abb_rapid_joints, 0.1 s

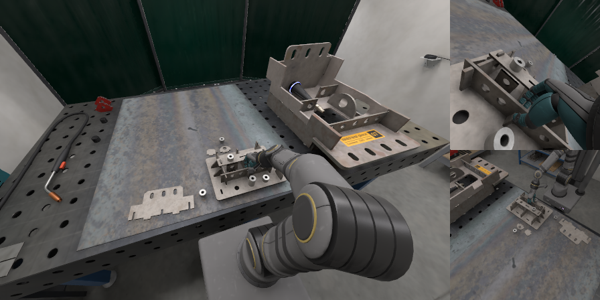R joints 5 -13 -25 142 42 26 -63, 369 -88 78, 0 12 -99, 100 -1 0, 19, tips 12 23 104, 18 55 105, 4 55 105. Torso joints 505. Base. Camera 15 135 628, 65 -21 -73, -30 -95 0
MoveAbsJ [4.5,-13.1,-25.0,142.4,42.4,25.6,-62.6], vmax, fine, tool0;
g_MoveTo 19.3;
Set_thumb [12.5,23.2,104.3];
Set_index [17.8,55.3,105.1];
Set_middle [4.0,54.9,104.9];
Set_torso [505.3];
Set_base [0.0,0.0,0.0];

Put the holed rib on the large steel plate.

MoveAbsJ [4.8,-13.3,-24.8,142.1,41.7,26.1,-62.0], vmax, fine, tool0;
g_MoveTo 15.0;
Set_thumb [12.5,26.7,104.3];
Set_index [17.8,52.3,105.1];
Set_middle [3.9,52.4,104.9];
